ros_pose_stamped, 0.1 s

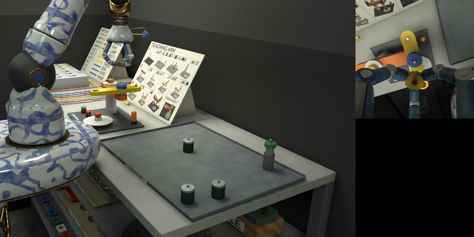R 416 315 226, 0 -1 -100, -73 -68 1, 25, tips 0 -21 131, 18 10 130, -18 10 131. Base. Camera -82 -987 499, 47 82 -32, 87 -49 3
pose: {position: {x: 0.4159, y: 0.3152, z: 0.2258}, orientation: {x: 0.917, y: -0.400, z: -0.001, w: 0.003}}
gripper: {position: 0.0255}
thumb: {thumb_x: 0.0000, thumb_y: -0.0208, thumb_z: 0.1309}
index: {index_x: 0.0183, index_y: 0.0101, index_z: 0.1304}
middle: {middle_x: -0.0180, middle_y: 0.0099, middle_z: 0.1308}
base: {forward: 0.0000, left: 0.0000, turn_left: 0.000}

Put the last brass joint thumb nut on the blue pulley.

pose: {position: {x: 0.4162, y: 0.3146, z: 0.1893}, orientation: {x: 0.938, y: -0.347, z: 0.001, w: 0.000}}
gripper: {position: 0.0106}
thumb: {thumb_x: 0.0000, thumb_y: -0.0143, thumb_z: 0.1267}
index: {index_x: 0.0077, index_y: 0.0046, index_z: 0.1238}
middle: {middle_x: -0.0072, middle_y: 0.0039, middle_z: 0.1246}
base: {forward: 0.0001, left: 0.0002, turn_left: 0.000}
